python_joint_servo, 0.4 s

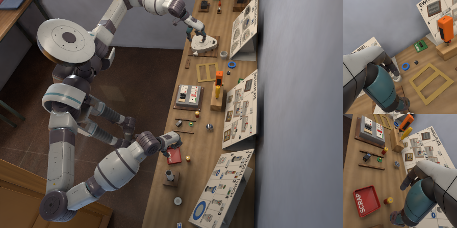R joints 107 74 -76 124 85 -61 -8, 623 -273 200, 10 -14 -98, 56 83 -6, 41, tips 21 16 153, 21 100 154, 9 54 93. L joints 149 89 -113 116 76 -64 31, 640 501 256, 0 0 -100, -100 -1 0, 41, tips 21 -16 153, 21 -101 154, 9 -54 92. Torso joints 431. Base. Camera 845 -699 1335, -21 48 -85, 97 20 -13
right.servo_j([1.873, 1.284, -1.322, 2.157, 1.486, -1.062, -0.148])
right.gripper.move(0.041)
right.move_thumb(0.021, 0.016, 0.153)
right.move_index(0.021, 0.100, 0.154)
right.move_middle(0.009, 0.054, 0.093)
left.servo_j([2.599, 1.551, -1.975, 2.023, 1.322, -1.121, 0.542])
left.gripper.move(0.041)
left.move_thumb(0.021, -0.016, 0.153)
left.move_index(0.021, -0.101, 0.154)
left.move_middle(0.009, -0.054, 0.092)
torso.move(0.431)
base.move(0.000, 0.000, 0.000)

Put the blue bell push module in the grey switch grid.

right.servo_j([1.825, 1.395, -1.283, 1.913, 1.858, -1.081, -0.900])
right.move_index(0.022, 0.100, 0.154)
left.servo_j([2.600, 1.550, -1.974, 2.023, 1.323, -1.125, 0.543])
left.move_middle(0.009, -0.055, 0.092)
torso.move(0.430)
